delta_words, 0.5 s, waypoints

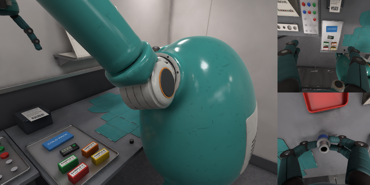R 122 403 1156, 2 100 1, 71 -2 70, 24, tips 0 -23 129, 12 19 130, -12 18 131. L -375 63 493, -1 100 0, 62 1 78, 126, tips 0 75 145, 12 -74 147, -12 -74 147. Base. Camera 461, 0 38 92, 100 0 0

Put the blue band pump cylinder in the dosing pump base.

R left 20 up 60 near 20 cw 19 close 15t500513494i500488495m500487494 L right 0 tipaway 0 B500500500
